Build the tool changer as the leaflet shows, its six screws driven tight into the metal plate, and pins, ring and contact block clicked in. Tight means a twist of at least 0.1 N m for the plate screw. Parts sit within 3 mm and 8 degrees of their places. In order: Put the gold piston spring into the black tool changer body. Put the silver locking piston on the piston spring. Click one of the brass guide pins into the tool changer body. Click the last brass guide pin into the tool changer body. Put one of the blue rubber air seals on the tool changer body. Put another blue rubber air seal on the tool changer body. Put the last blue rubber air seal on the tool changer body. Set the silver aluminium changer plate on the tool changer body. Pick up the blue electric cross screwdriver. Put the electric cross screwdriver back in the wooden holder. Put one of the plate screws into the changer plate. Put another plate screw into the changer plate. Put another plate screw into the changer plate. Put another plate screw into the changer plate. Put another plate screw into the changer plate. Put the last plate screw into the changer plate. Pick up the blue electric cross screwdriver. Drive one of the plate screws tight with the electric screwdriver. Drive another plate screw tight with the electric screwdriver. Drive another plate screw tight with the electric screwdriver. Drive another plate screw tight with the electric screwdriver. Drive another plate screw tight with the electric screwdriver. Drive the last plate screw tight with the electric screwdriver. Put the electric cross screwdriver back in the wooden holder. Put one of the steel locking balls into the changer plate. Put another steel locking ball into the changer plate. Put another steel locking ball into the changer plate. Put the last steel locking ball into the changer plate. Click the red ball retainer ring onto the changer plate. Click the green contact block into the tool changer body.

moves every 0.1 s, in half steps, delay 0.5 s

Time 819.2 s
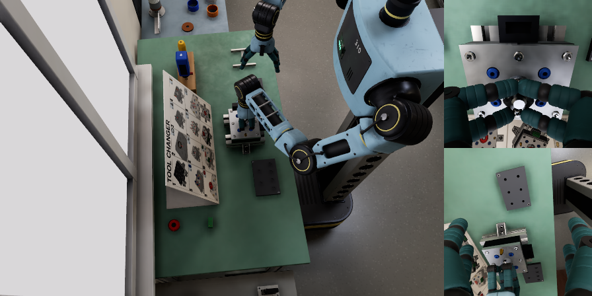C566 R530763450501599487599498486112t519434631i519566631m481566631r481434631e573694520 L517789407504600501505501400000t519506608i519494608m481488609r481511609e559729342

Lt500507501i500493501m500498500r500503500
Lt500506501i500493501m500498500r500503500
Lm500498500
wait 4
L501492498
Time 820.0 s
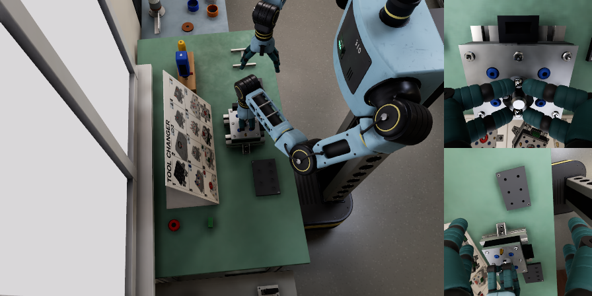C566 R530763450501599487599498486112t519434631i519566631m481566631r481434631e573694520 L517789407504600501505501400009t519513609i519488609m481487609r481514609e559729342

L502482497
L504464495
L507448490
L513440480
L518442466
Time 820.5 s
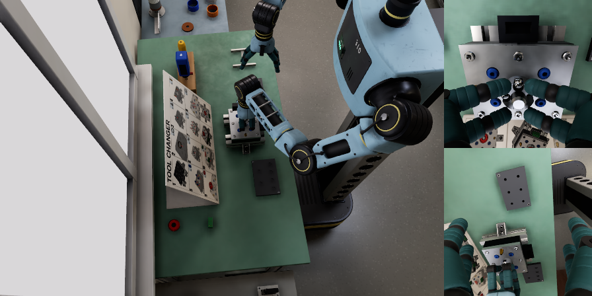C566 R530763450501599487599498486112t519434631i519566631m481566631r481434631e573694520 L517789407504600501505501400011t519514609i519486609m481486609r481514609e559729342

L522448457
L526456452
L525466456
L522476464
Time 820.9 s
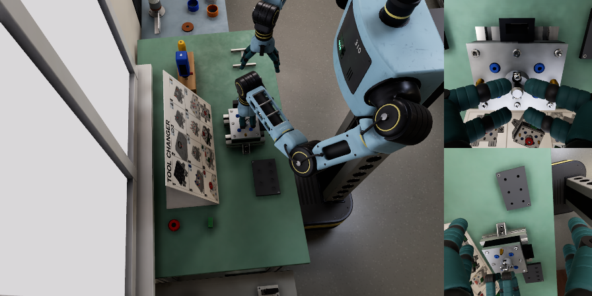C566 R530763450501599487599498486112t519434631i519566631m481566631r481434631e573694520 L518782406503600501505501400011t519514609i519486609m481486609r481514609e559729339

L516484475
L510488483
hold
hold
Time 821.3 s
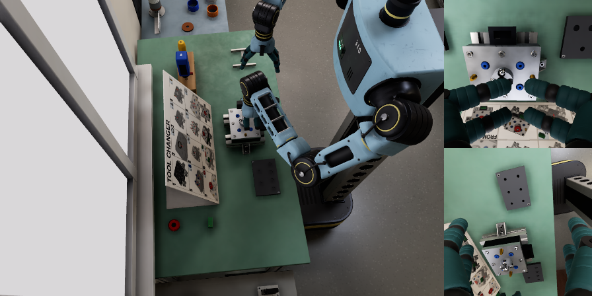C566 R530763450501599487599498486112t519434631i519566631m481566631r481434631e573694520 L521773399503600501505501400011t519514609i519486609m481486609r481514609e561730332

hold
hold
hold
L505494486t500512500i500489500m500489500r500511500
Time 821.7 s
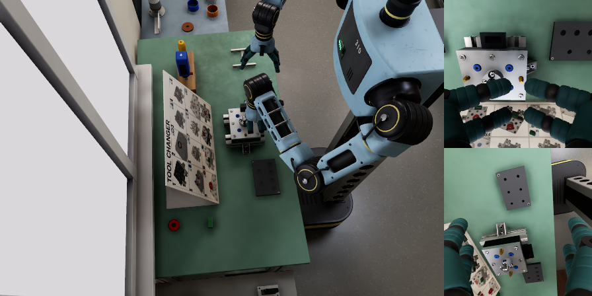C566 R530763450501599487599498486112t519434631i519566631m481566631r481434631e573694520 L523771396503600501505501400011t519514609i519486609m481486609r481514609e562730329

L508490469500500497500t500523509i500477510m500477510r500523510
L514484438502502494500t500529519i500470521m500471521r500530521
L520480410502504491500t500538520i500461520m500461520r500539520
L527472383502504491500t500532513i500466513m500466513r500534513
R502498497500500500500 L531468368500504490500r500523504
L532466364501506488500t500508500m500489500e536456385
